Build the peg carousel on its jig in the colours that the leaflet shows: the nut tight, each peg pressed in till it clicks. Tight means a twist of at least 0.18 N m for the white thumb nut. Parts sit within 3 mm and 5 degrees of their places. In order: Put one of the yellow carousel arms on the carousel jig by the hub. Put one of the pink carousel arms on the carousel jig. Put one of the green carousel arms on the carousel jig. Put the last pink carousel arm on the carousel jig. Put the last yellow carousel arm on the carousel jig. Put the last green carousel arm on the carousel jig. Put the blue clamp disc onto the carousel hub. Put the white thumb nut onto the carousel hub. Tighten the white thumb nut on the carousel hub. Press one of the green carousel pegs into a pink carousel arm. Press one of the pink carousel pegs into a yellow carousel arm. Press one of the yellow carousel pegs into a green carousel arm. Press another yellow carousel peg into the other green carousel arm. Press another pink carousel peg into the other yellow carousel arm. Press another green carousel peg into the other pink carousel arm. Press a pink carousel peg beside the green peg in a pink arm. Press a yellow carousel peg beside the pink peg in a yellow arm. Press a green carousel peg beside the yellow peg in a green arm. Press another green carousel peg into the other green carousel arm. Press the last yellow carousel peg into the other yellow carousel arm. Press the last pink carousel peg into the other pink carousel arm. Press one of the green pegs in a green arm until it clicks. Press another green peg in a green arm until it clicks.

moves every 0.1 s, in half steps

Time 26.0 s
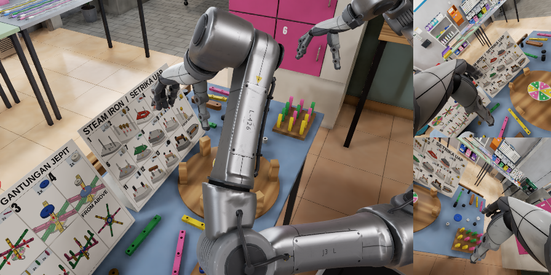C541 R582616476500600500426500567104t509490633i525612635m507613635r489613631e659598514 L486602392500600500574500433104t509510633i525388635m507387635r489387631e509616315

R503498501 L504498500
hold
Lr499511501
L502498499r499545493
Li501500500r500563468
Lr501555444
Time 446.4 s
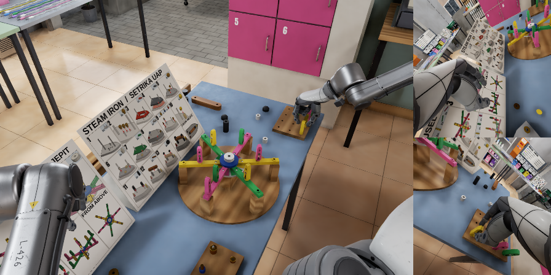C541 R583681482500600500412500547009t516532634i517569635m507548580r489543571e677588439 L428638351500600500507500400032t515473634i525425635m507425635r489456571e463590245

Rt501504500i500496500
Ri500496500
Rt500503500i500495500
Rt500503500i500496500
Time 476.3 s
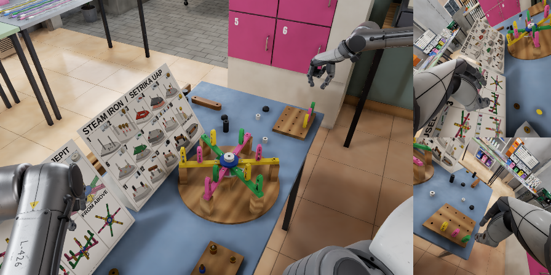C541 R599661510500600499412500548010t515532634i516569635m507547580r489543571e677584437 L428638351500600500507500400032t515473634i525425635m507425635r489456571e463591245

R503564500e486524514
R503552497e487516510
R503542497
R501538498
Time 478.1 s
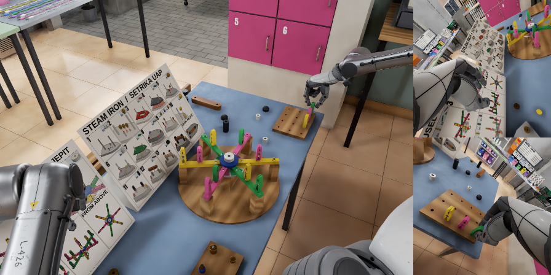C541 R599681511500600500412500548004t516536634i517565635m507547580r489543571e674592441 L428638351500600500507500400032t515473634i525425635m507425635r489456571e463591245

Rt500504500i500496500
Rt501504500i500495500
Rt500504498i500495498
Rt501515495i502485494m500500497r500501497
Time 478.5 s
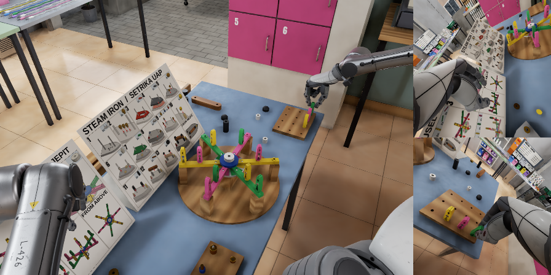C541 R599681511500600500412500548001t516537635i517562636m507547580r489543571e674592441 L428638351500600500507500400032t515473634i525425635m507425635r489456571e463591245

Rt503525490i505476489r500500497
Rt503527489i505475488m500500496r500500497
Rt503527489i505474488m500500497r500500497
R501496498t503527489m500500497r500500497
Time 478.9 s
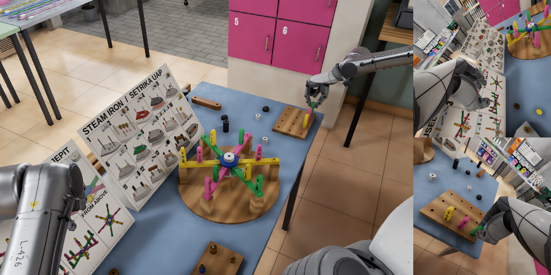C541 R599681511500600500412500548000t517539634i517561635m507547576r489544568e674592441 L428638351500600500507500400032t515473634i525425635m507425635r489456571e463591245

R501494498t503527489m500500497r500500497
R501490498t503527489m500500497r500500497
R501486498t503526489m500500497r500501497
R501482498t503526489m500500497r500501497
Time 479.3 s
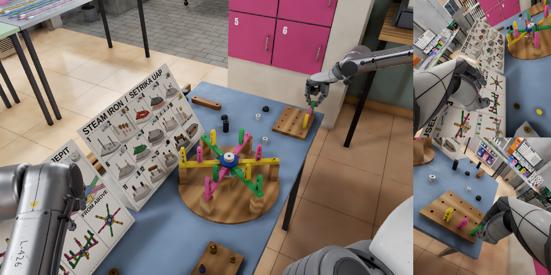C541 R599679511500600500412500548000t517539634i518561635m507547572r489544564e674592441 L428638351500600500507500400032t515473634i525425635m507425635r489456571e463591245

R503480497t503526489m500500497
R503470497t503526489m500500497r500501498e498486496
R501456498t503526489m500501497e499480494
R500442497t503526489r500501499e503478493
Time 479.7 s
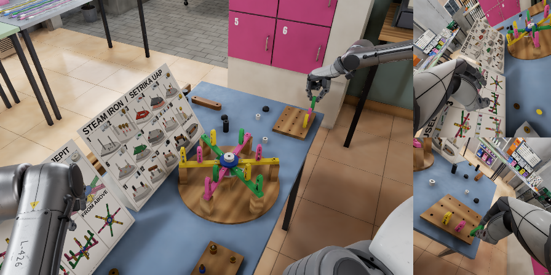C541 R599673511500600500412500548000t517539634i518561635m507548569r489545561e675588440 L428638351500600500507500400032t515473634i525425635m507425635r489456571e463591245

R503432497t503526489r500501499e508476491
R497424495t502526489e503474490
R485418490500498500500t502526489e498472490
R467428481500492500500t502526489e485476496
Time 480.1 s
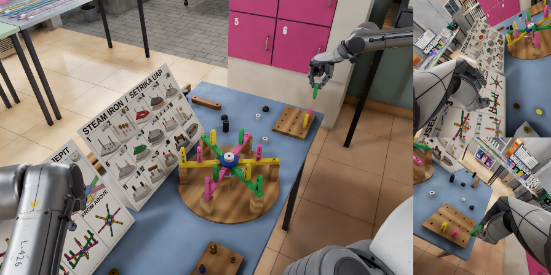C541 R597657509500600500412500547000t517539634i518561635m507549568r489546560e677582437 L428638351500600500507500400032t515473634i525425635m507425635r489456571e464591245

R444450470500486500500t502526489e473482504
R428474462500482500500t502526489e463492511
R420488459500478500500t502526489e456500516
R420496456499474502500t502526489e452506518
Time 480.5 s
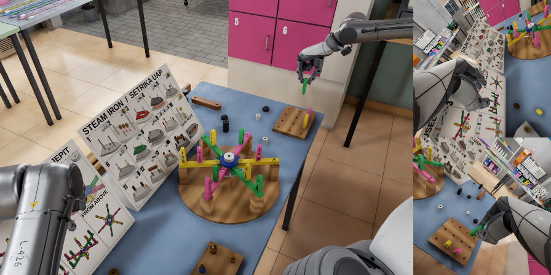C541 R582650502500600501406500535000t517539634i518561635m507549568r489546560e670579438 L428638351500600500507500400032t515473634i525425635m507425635r489456571e463591245

R421498454499472502500t502526489e452510518
R421498454500470503500t502526489e449516518
R420496456500468503500t502526489e444518519
R421496457499468502500t502526489e441520519
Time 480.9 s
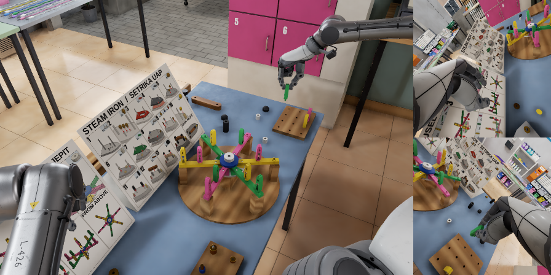C541 R564649492499600501401499512000t517539634i518561635m507549568r489546560e660581442 L428638351500600500507500400032t515473634i525425635m507425635r489456571e464591245

R421498457499466502500t502526489e437522518
R421498457500466503500t502526489e433526516
R421500457500468503500t502526489e429528512
R420500456500468503500t502526489e423528510
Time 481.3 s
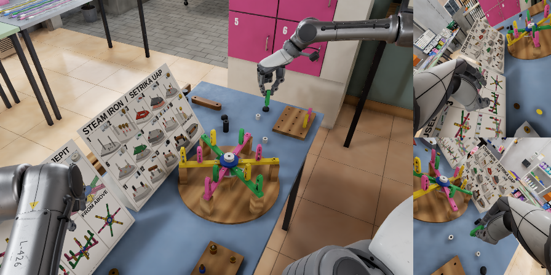C541 R546649483498600500401498487000t517539634i518561635m507549568r489546560e645586445 L428638351500600500507500400032t515473634i525425635m507425635r489456571e464591245

R420500456499468502500t502526489e417528507
R421498457499470502500t502526489e413526502
R421496454500472503500t502526489
R423494456502474501500t502526489
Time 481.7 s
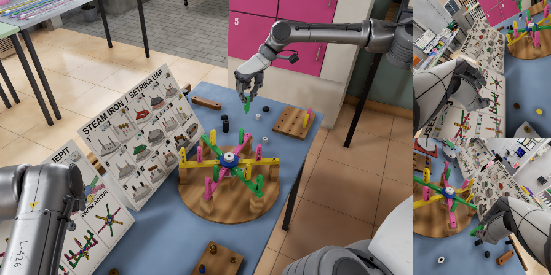C541 R527649474497600499407497464000t517539634i518561635m507549568r489546560e628591445 L427638351500600500507500400032t515473634i525425635m507425635r489456571e464591245

R426496455500478500500t502526489
R426498455499482502500t502526489e411518480
R426500458500486503500t502526489e412514475
R427500459502490501500t502526489e415514472
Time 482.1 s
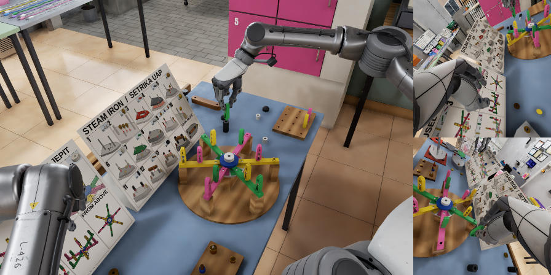C541 R512649465497600498413497452000t517539634i518561635m507549568r489546560e610594441 L427638351500600500507500400032t515473634i525425635m507425635r489456571e464591245

R432502460t502526489e421514470
R441510465t502526489e435516473
R455520474t502526489e446520477
R471524485t502526489
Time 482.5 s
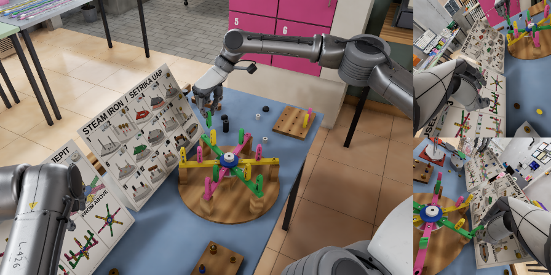C541 R496652457498600499414497449000t517539634i518561635m507549568r489546560e596597436 L427638351500600500507500400032t515473634i525425635m507425635r489456571e464591245

R488528493t502526489
R497524497t502526489
R503516497t502526489
R504506498t502526489
